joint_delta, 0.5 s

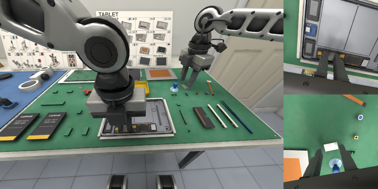R joints 115 40 -105 91 -71 91 -60, 473 -194 33, 0 0 -100, -94 -33 0, 39. L joints 145 18 -118 128 133 -59 86, 265 48 17, 0 0 -100, 4 -100 0, 13. Torso joints 163. Base. Head 0 41. Camera 124 0 260, 75 0 -66, 0 -100 0

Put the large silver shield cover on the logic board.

R492504479513492472507500 L519540506504517464475500 B500500500
